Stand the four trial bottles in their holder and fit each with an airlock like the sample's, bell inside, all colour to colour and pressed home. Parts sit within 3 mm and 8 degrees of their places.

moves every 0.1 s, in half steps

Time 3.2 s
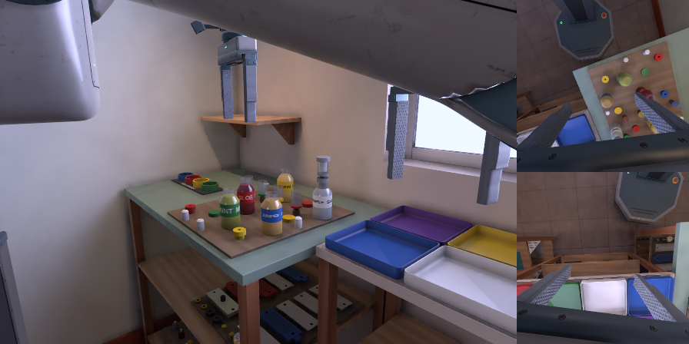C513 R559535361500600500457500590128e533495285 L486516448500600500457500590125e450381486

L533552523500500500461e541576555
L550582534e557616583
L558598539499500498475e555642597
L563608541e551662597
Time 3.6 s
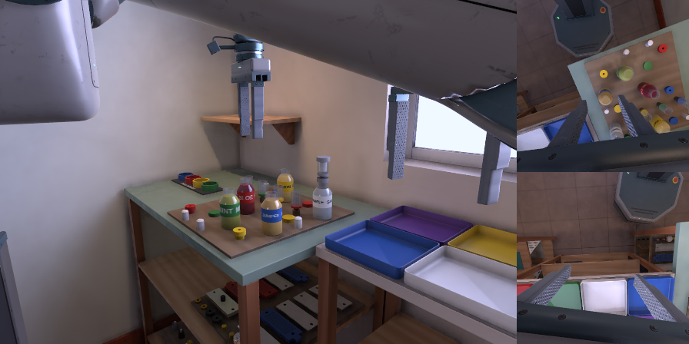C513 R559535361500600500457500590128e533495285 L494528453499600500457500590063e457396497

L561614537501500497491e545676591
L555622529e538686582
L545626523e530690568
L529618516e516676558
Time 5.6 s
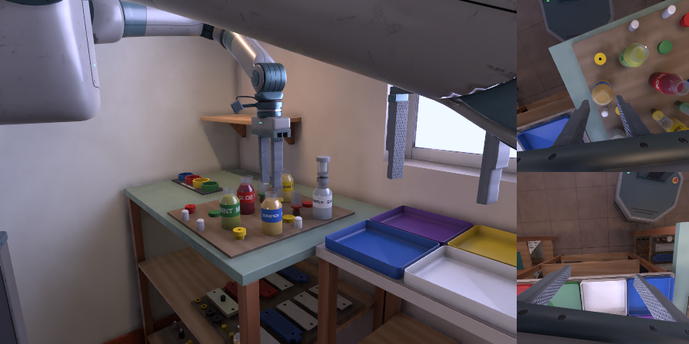C513 R559535361500600500457500590128e533495285 L505560459500600500457500591054e464445517

L497554499
L498552501
L497536499
L497518499
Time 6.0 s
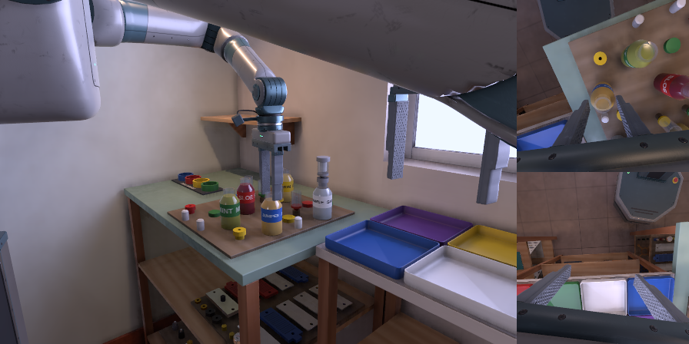C513 R559535361500600500457500590128e533495285 L505567459500600500457500590054e464454517

hold
hold
hold
L498498501498500501460
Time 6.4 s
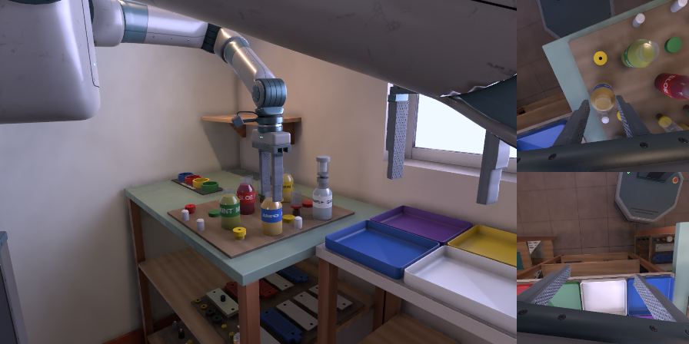C513 R559535361500600500457500590128e533495285 L505568459500600500457500590054e465454517

L498498501498500501460
L498498501500498500460
L497500499499500498490
L497500499499500498490
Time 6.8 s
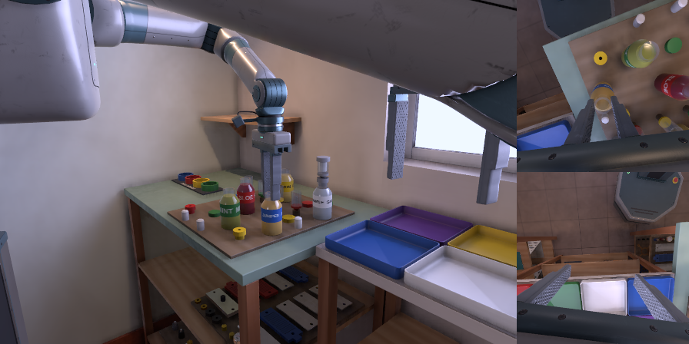C513 R559535361500600500457500590128e533495285 L505568459500600500457500590033e464454517

L497498499500500500490
hold
hold
hold
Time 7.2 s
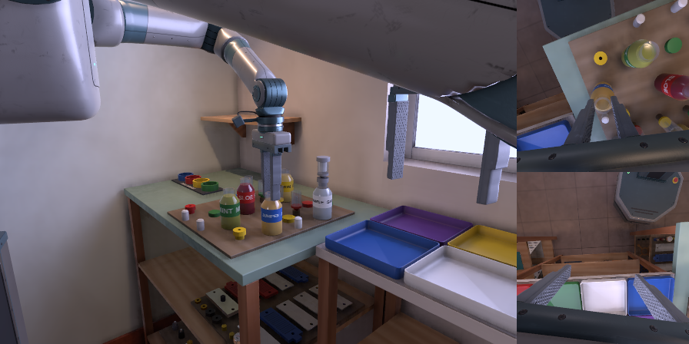C513 R559535361500600500457500590128e533495285 L505568459500600500457500590033e464454517

hold
hold
L496468502
L496434505
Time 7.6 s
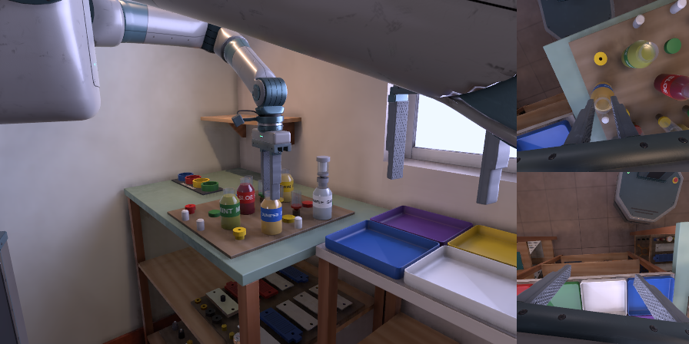C513 R559535361500600500457500590128e533495285 L505567458500600500457500590033e464454517

L492402511e475434516
L485386518e462424523
L478384530e448424531
L472388545e434430538
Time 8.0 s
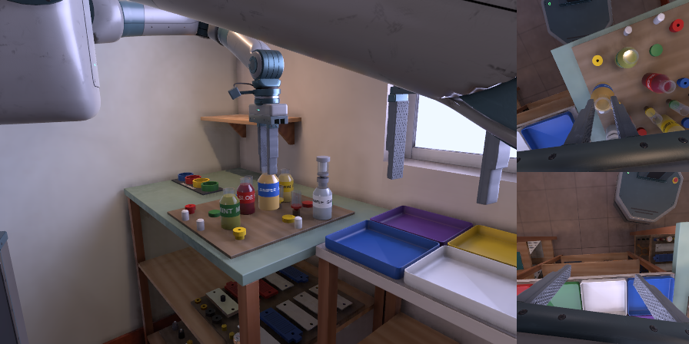C513 R559535361500600500457500590128e533495285 L503549462500600500457500590033e459443521

L466402562e423438542
L457416576500498500500e409450550
L449436582500488500500e403466551
L443456588500476500500e398482551
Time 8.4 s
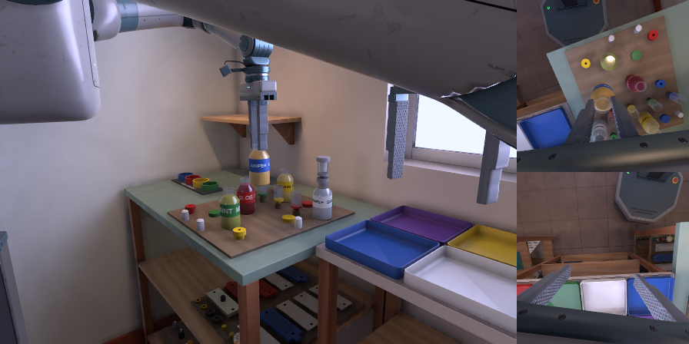C513 R559535361500600500457500590128e533495285 L496536474500600500454500589033e445434529

L436474596500466500500e390498553
L431486608500460500500e380506552
L425496616500462500500e366530555
L419504622500466500500e357544551
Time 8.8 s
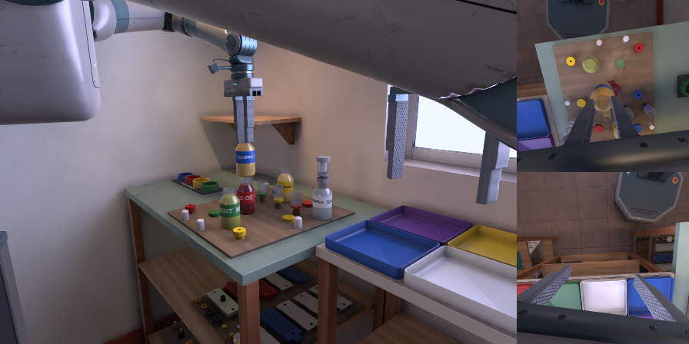C513 R559535361500600500457500590128e533496285 L486534491500600499437501578033e425435538

L418506625500470500500e355550543
L420508626500472500500e364544531
L423508626501472502500e365546524
L421508627503472501500e373554515
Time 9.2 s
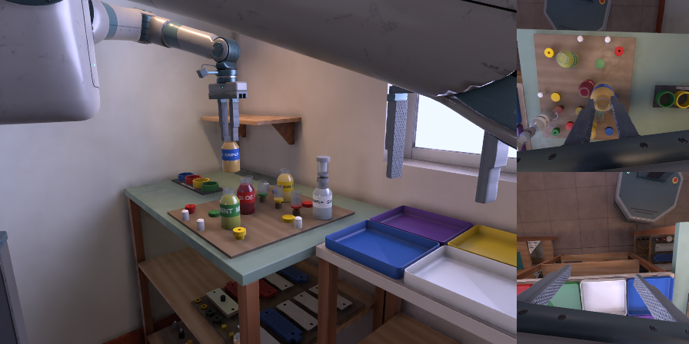C513 R559535361500600500457500590128e533495285 L473536512500600499425501566033e401442544

L421510630503472501500e374550507
L420510633503472501500e384538500
L418510634500472500500
L418510634500472500500
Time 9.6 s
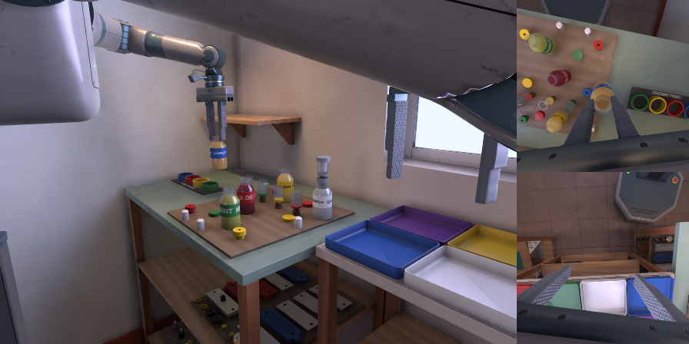C513 R559535361500600500457500590128e533496285 L462538531500600499417501555033e380450545

L421510630500472500500
L422508629503472501500
L421508627503472501500
L421508627503472501500
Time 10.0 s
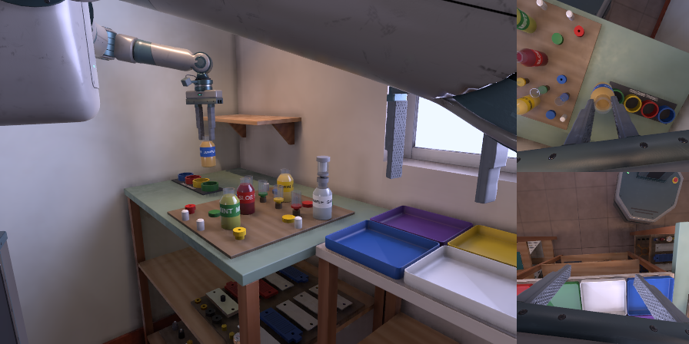C513 R559535361500600500457500590128e533496285 L448541555500600499408501540033e366455542

L423510626503472501500
L425512625501472502500
L427514624500472500500e487504498
L430516623502470499500e500500500
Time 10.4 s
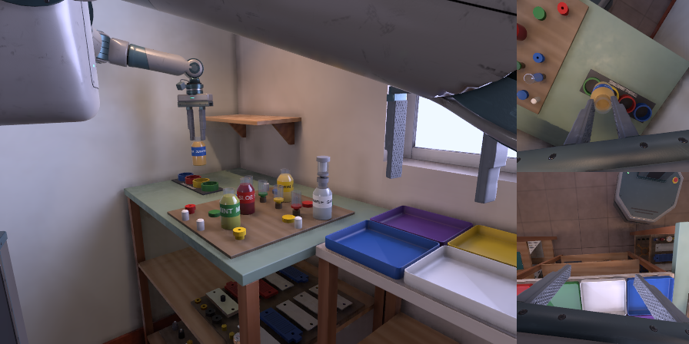C513 R559535361500600500457500590128e533496285 L436544575500600498403501525033e361457541

L430516623503466501500e508498502
L431516620503462501500
L432516613503460501500
L433520607503464501500
